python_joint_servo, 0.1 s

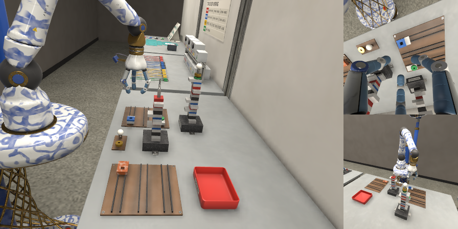R joints -18 16 19 113 -7 53 0, 392 221 176, 0 -2 -100, 76 65 -1, 50, tips 0 -33 146, 29 17 147, -29 17 147. Torso joints 581. Base. Camera 441 -706 513, 12 89 -43, 99 -8 10
arm.servo_j([-0.313, 0.276, 0.325, 1.965, -0.123, 0.929, -0.005])
arm.gripper.move(0.050)
arm.move_thumb(0.000, -0.033, 0.146)
arm.move_index(0.029, 0.017, 0.147)
arm.move_middle(-0.029, 0.017, 0.147)
torso.move(0.581)
base.move(0.000, 0.000, 0.000)

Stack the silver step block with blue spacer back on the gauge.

arm.servo_j([-0.378, 0.374, 0.299, 2.023, -0.166, 0.771, 0.157])
arm.gripper.move(0.051)
arm.move_index(0.029, 0.016, 0.147)
arm.move_middle(-0.029, 0.016, 0.147)
